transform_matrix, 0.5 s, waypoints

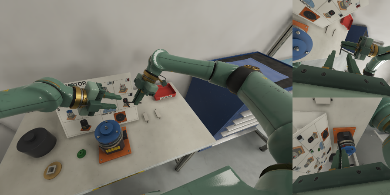R 475 -89 231, -15 55 -82, -97 -25 1, 4. L 444 -2 292, 20 -76 -62, 14 -60 79, 36. Base. Camera 120 -25 629, 66 -21 -72, -31 -95 0
right matrix: 0.200 -0.969 -0.146 0.475 -0.796 -0.247 0.553 -0.089 -0.571 0.006 -0.821 0.231; gripper: 0.004
left matrix: 0.968 0.145 0.204 0.444 0.249 -0.599 -0.761 -0.002 0.012 0.787 -0.616 0.292; gripper: 0.036
base: 0.000 0.000 0.000

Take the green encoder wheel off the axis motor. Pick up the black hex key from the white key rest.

right matrix: 0.201 -0.968 -0.146 0.475 -0.796 -0.249 0.552 -0.087 -0.571 0.005 -0.821 0.232; gripper: 0.000
left matrix: 0.966 0.144 0.213 0.467 0.258 -0.548 -0.796 -0.056 0.002 0.824 -0.567 0.246
